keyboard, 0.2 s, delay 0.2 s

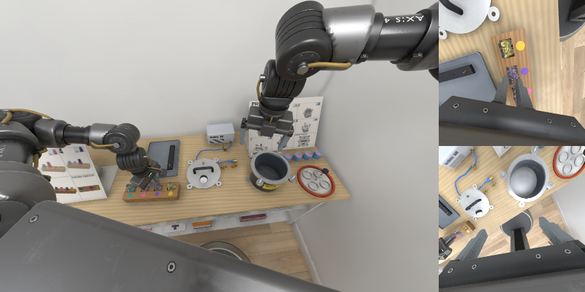R 133 354 307, 0 100 0, 97 0 -25, 110. L -292 614 295, 0 100 5, -38 5 -92, 17. Base. Camera 1489, 0 77 64, 100 0 0

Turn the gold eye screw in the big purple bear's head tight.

L> r1 q25 l1
